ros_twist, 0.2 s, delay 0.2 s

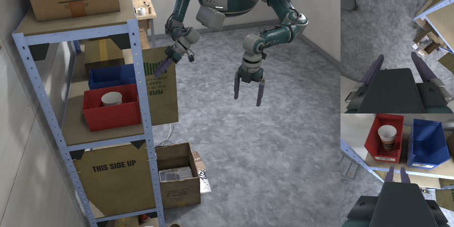R 412 -135 702, 56 -48 -68, -67 -74 -3, 19. L 396 295 704, 0 0 -100, 0 -100 0, 80. Camera 1305 631 1379, -62 -49 -61, -58 81 -6

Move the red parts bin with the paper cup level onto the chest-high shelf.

finished: true
